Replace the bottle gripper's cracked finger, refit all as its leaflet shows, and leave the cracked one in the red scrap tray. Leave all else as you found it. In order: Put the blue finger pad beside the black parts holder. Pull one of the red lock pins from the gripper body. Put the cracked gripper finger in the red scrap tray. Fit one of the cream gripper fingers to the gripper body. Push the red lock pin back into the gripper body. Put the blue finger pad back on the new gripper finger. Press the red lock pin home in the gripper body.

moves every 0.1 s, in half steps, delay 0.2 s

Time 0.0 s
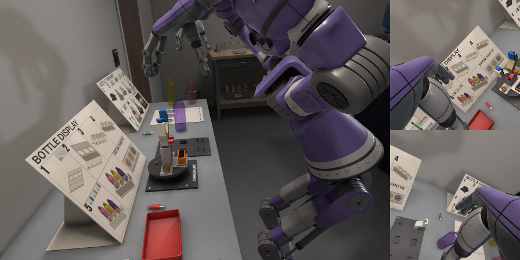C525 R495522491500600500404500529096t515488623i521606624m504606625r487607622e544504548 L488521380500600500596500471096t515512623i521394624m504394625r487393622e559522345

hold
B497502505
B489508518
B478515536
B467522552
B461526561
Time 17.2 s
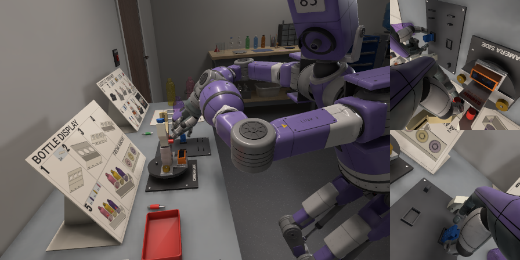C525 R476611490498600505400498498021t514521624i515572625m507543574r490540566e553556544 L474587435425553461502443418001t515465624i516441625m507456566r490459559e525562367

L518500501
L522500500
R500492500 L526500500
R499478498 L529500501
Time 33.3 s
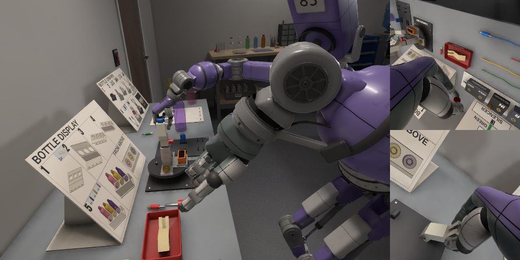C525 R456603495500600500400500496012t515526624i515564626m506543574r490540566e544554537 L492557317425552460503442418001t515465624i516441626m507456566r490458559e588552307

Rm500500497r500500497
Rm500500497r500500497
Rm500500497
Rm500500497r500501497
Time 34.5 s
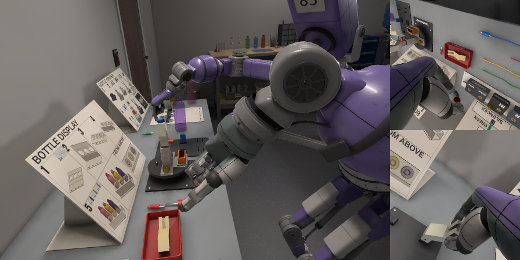C525 R456592494500600500400500496011t516528624i516563625m506544564r490542556e544550537 L492557317425552460503442418001t515465624i516441626m507456566r490458559e588552307

R517420426e478458468
R517424426
R519424423497498499500
R519432423
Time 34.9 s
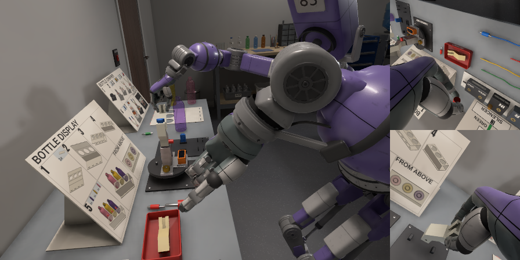C525 R460575480500600499400500496011t516528624i516563625m506544563r490543556e541542532 L492557317425553460503442418001t515465624i516441626m507456566r490458559e588552307

R517442420
R514460412
R513480410
R510498414
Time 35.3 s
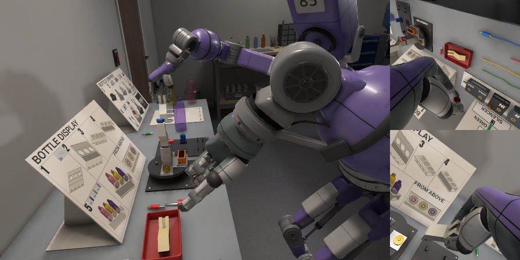C525 R464561463500600498400500495011t516528624i516563625m506544563r490543556e536534523 L492557317425552460503442418001t515465624i516441626m507456566r490458559e588552307

R509508421
R504518446
R503522471
R501516491498500501500
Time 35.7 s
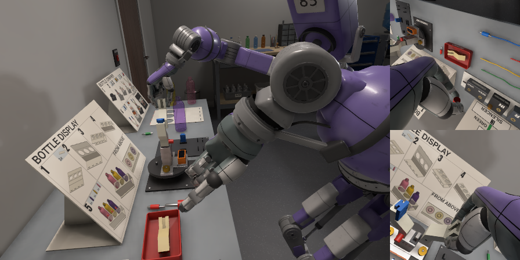C525 R466561445500600498400500495011t516528624i516563625m506544563r490543556e530531510 L492557317425552460503442418001t515465624i516441626m507456566r490458559e588552307

hold
Rt502516495i501485495
hold
hold
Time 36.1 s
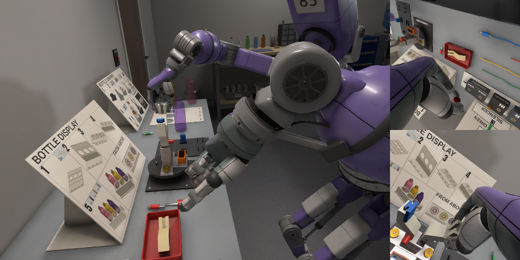C525 R466564443500600497400500495011t516528624i516563625m506544563r490543556e529532509 L492557317425552460503442418001t515465624i516441626m507456566r490458559e588552307

R503504501499504498500
R503508501499508498500
R502508499499508498500
R502508499
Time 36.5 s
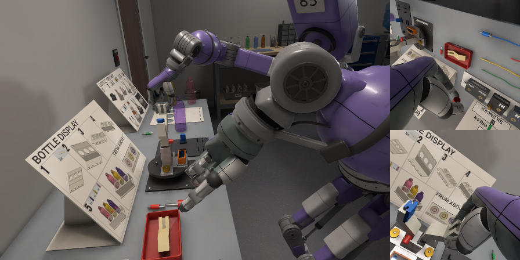C525 R466564443501600497400501497011t516528624i515563625m506544563r490543556e529532509 L492557317425552460503442418001t515465624i516441626m507456566r490458559e588552307

R500510500
R501512502
R501512502
R500512500
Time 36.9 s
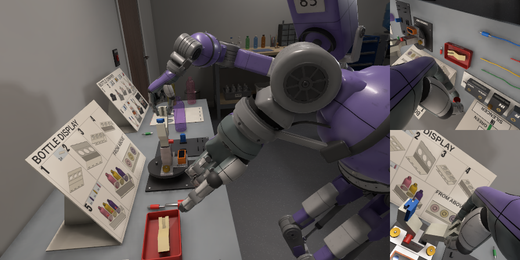C525 R466566443501600497400501500011t516528624i515563625m506544563r490543556e529533508 L492557317425552460503442418001t515465624i516441626m507456566r490458559e588552307

R499510498
R500512500
R500500500
hold
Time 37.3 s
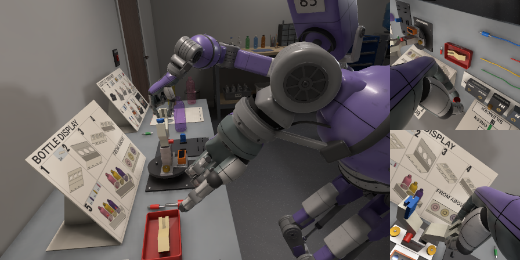C525 R466568443501600497400501500011t515528624i515563625m506544563r490543556e528534509 L492557317425552460503442418001t515465624i516441626m507456566r490458559e588552307

hold
hold
hold
hold
hold
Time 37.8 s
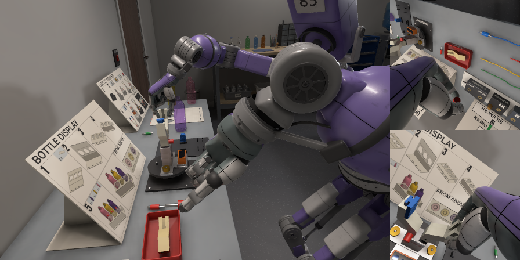C525 R466568443501600497400501500011t516528624i515563625m506544563r490543556e528534509 L492557317425552460503442418001t515465624i516441626m507456566r490458559e588552307

R500502500
R500506500
R500508500
R500510500
R500512500
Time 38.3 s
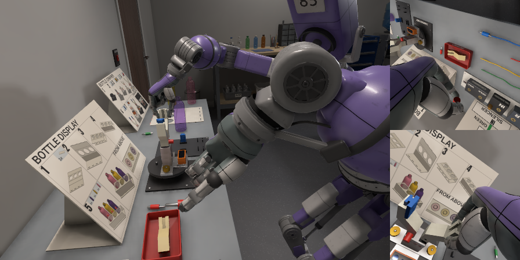C525 R466569443501600497400501500011t516528624i515563625m506544563r490543556e528534509 L492557317425552460503442418001t515465624i516441626m507456566r490458559e588552307

R500512500
R500510500
R500510500
R500510500
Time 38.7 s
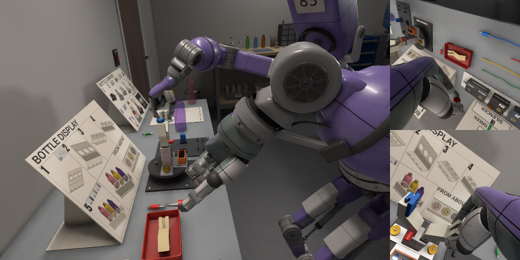C525 R466571443501600497400501500011t515528624i515563625m506544563r490543556e528535509 L493557317425552460503442418001t515465624i516441626m507456566r490458559e588552307

R500498500
hold
hold
hold
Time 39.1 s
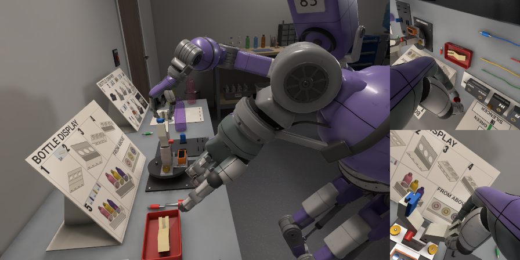C525 R466571443501600497400501499011t515528624i515563625m506544563r490543556e528535509 L492557317425552460503442418001t515465624i516441626m507456566r490458559e588552307

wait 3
R501500497503502501500
R501502497505502502500
R501504497504502500500
R500506500
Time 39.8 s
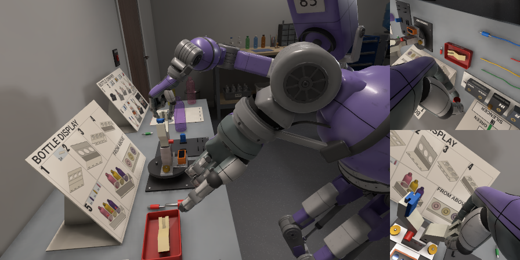C525 R466571443501600497400501500011t515528624i515563625m506544563r490543556e528535509 L492557317425552460503442418001t515465624i516441626m507456566r490458559e588552307

R500506500
R500506500
hold
R500504500502500499500
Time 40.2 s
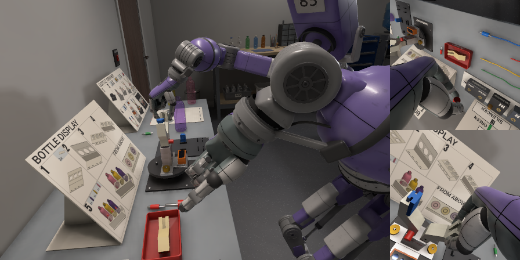C525 R466571442500600499400500501011t515528624i515563625m506544563r490543556e528535508 L492557317425552460503442418001t515465624i516441626m507456566r490458559e588552307

hold
hold
R500500500
hold
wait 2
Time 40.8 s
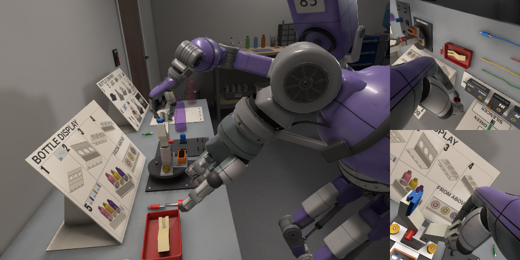C525 R467571442501600500400501501011t515528624i515563625m506544563r490543556e528534508 L492557317425552460503442418001t515465624i516441626m507456566r490458559e588552307

R500500500
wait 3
Rt502513497i502488497 L500504517
Rt501505499i501495499 L500510537
Rt500499500i500501500 L497516562
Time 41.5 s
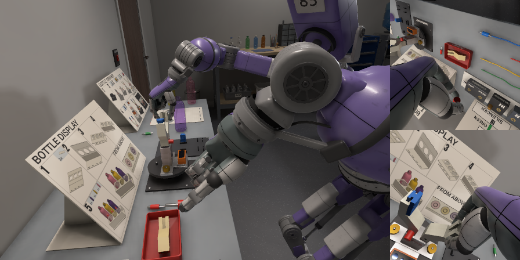C525 R466571442501600500400501501011t515528624i515563625m506544563r490543556e528534508 L492557318425552460503442418001t515465624i516441626m507456566r490458559e588552307

Rt500499500 L496520581
Rt500498500i500502500 L497524594
Rt500498500i500502500 L498526602
Rt500495500i500506500m500500501r500499501 L497526605
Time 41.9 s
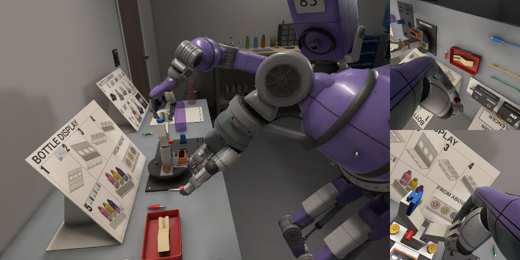C525 R466571442501600500400501501014t515526624i515565625m506544563r490543556e528534508 L492561332425552460503442418001t515465624i516441626m507456566r490458559e586553307

R500498500m500499505r500498505 L497526605
R500486500t500497500m500500506r500499505 L498526602e438510523
R501470502i500502500m500500506r500499505 L497528605e435508526
R503448514m500500506r500499505 L497526605
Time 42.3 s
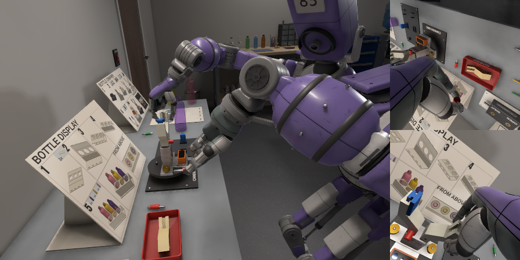C525 R467571442501600500400501501021t515522624i515571625m506544566r490542558e528534508 L492567355425552460503442418001t515465624i516441626m507456566r490458559e575556310

R506438532m500499505r500499505 L498526607
R515460563500498500500m500500502 L498526607
R522490591m500500502 L499526604
R523508605500498500500t500500501r500500501 L499526604
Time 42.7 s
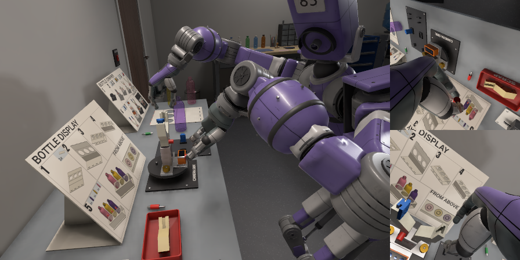C525 R468560447500600500400500500022t515521624i515572625m506543573r490540565e530530509 L491572378425552460503442418001t515465624i516441626m507456566r490458559e559559318

R524518607500496500500 L498528607
R522534597 L496526603e434506576
R522550591 L497526605e439504583
R515568574 L498526602t501494498i501508497e447506586
